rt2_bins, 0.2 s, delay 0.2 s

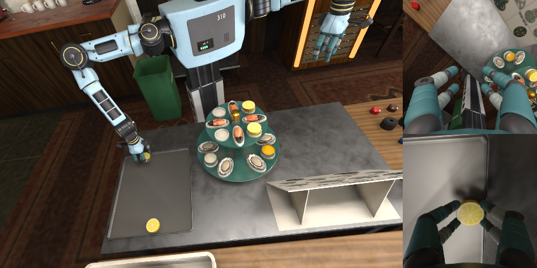R 205 -474 33, 0 0 -100, -93 37 0, 32, tips 19 -24 130, 19 25 131, -19 26 131, -19 -25 130. L 402 293 403, 0 0 -100, 44 -90 0, 41, tips 18 29 131, 19 -28 132, -19 -28 131, -19 29 131. Base. Camera 864 -310 824, -63 14 -77, 39 91 -15

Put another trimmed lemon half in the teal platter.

0 129 128 141 128 128 128 215 128 128 128 128 128 128 128 128 128 128 128 128 128 128 128 128 128 128 162 128 128 128 128 128 128 128 128 128 128 128 128 128 128 128
